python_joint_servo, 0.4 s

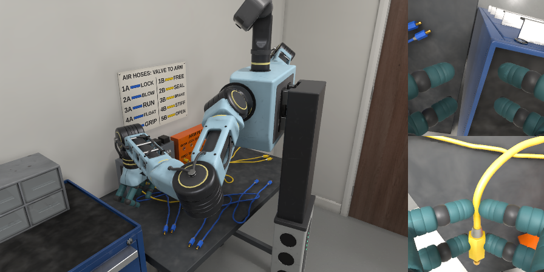R joints -4 108 -45 113 92 -39 -41, 287 -480 929, -1 1 -100, 58 82 0, 2, tips 19 -8 109, 19 10 108, -19 13 108, -19 -12 108. L joints -39 64 33 135 69 -97 -62, 303 370 1030, 0 0 -100, 0 100 0, 34, tips 19 25 110, 19 -25 109, -19 -25 109, -19 25 110. Torso joints 832. Base. Camera -229 940 1549, 43 -82 -37, -89 -46 -2
right.servo_j([-0.062, 1.890, -0.783, 1.965, 1.609, -0.682, -0.709])
right.gripper.move(0.002)
right.move_thumb(0.019, -0.008, 0.109)
right.move_index(0.019, 0.010, 0.108)
right.move_middle(-0.019, 0.013, 0.108)
right.move_ring(-0.019, -0.012, 0.108)
left.servo_j([-0.688, 1.119, 0.570, 2.353, 1.206, -1.693, -1.080])
left.gripper.move(0.034)
left.move_thumb(0.019, 0.025, 0.110)
left.move_index(0.019, -0.025, 0.109)
left.move_middle(-0.019, -0.025, 0.109)
left.move_ring(-0.019, 0.025, 0.110)
torso.move(0.832)
base.move(0.000, 0.000, 0.000)

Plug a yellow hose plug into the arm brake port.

right.servo_j([-0.062, 1.894, -0.786, 1.970, 1.604, -0.677, -0.708])
right.gripper.move(0.000)
right.move_thumb(0.019, 0.003, 0.099)
right.move_index(0.019, -0.007, 0.094)
right.move_middle(-0.019, -0.004, 0.094)
right.move_ring(-0.019, 0.004, 0.095)
left.servo_j([-0.690, 1.116, 0.573, 2.355, 1.205, -1.695, -1.081])
left.gripper.move(0.035)
left.move_thumb(0.019, 0.026, 0.110)
left.move_middle(-0.019, -0.026, 0.110)
left.move_ring(-0.019, 0.026, 0.110)
base.move(-0.001, 0.007, 0.000)
